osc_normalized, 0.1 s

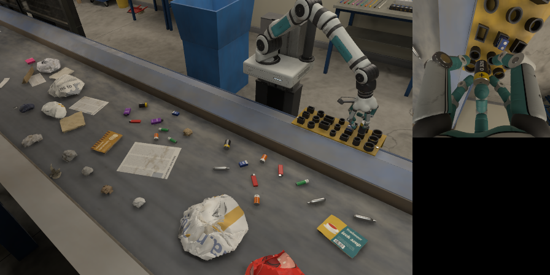R 240 633 257, -5 18 -98, -82 55 14, 45, tips 0 -47 147, 44 -15 147, 14 19 151, 13 -17 93, -21 -9 150. Base. Camera 1488 843 1189, -53 -53 -66, -65 76 -8

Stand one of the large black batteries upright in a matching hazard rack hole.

[-0.065, 0.110, -0.027, 0.015, 0.000, 0.004, 0.62, 0.000, 0.000, 0.000, 0.000, 0.000, 0.000, 0.000, 0.000, 0.000, 0.000, 0.000, 0.000, 0.000, 0.000, 0.000, 0.000, 0.000, 0.000]
